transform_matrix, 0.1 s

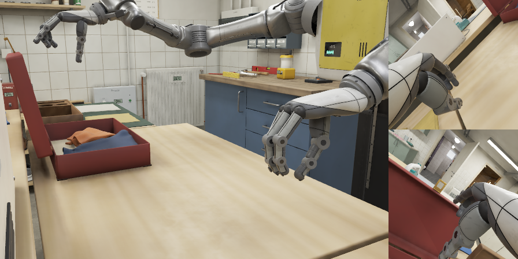R 836 -368 302, 45 3 -89, 89 7 45, 90, tips 9 -10 133, 23 112 134, 4 80 130, -13 62 121. L 533 312 123, 34 2 -94, -93 18 -33, 26, tips 15 -30 134, 25 -72 135, 6 -72 135, -11 -72 132. Base. Camera 867 747 311, -36 -90 -23, -93 37 -1
right matrix: -0.075 0.890 0.450 0.836 0.997 0.069 0.031 -0.368 -0.004 0.451 -0.893 0.302; gripper: 0.090; thumb: 0.009 -0.010 0.133; index: 0.023 0.112 0.134; middle: 0.004 0.080 0.130; ring: -0.013 0.062 0.121
left matrix: -0.165 -0.926 0.339 0.533 -0.983 0.184 0.024 0.312 -0.085 -0.329 -0.940 0.123; gripper: 0.026; thumb: 0.015 -0.030 0.134; index: 0.025 -0.072 0.135; middle: 0.006 -0.072 0.135; ring: -0.011 -0.072 0.132
base: 0.000 0.000 0.000

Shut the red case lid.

right matrix: -0.075 0.890 0.450 0.836 0.997 0.068 0.030 -0.368 -0.004 0.451 -0.893 0.302; gripper: 0.104; thumb: 0.008 -0.010 0.133; index: 0.024 0.112 0.134; middle: 0.006 0.109 0.134; ring: -0.011 0.112 0.131
left matrix: -0.165 -0.926 0.339 0.533 -0.983 0.184 0.023 0.312 -0.084 -0.329 -0.940 0.123; thumb: 0.015 -0.029 0.134
